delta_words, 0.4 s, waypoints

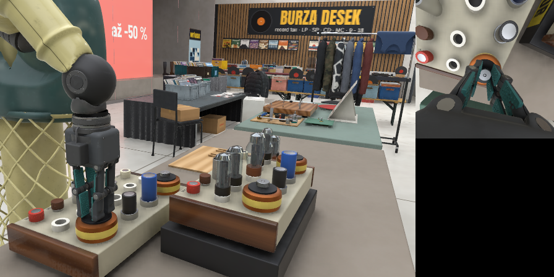R -198 281 563, 0 100 0, 92 0 -38, 21. Base. Camera 409, 1 25 97, 100 -4 0

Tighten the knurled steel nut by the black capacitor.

R right 0 cw 48 close 21 B500500500
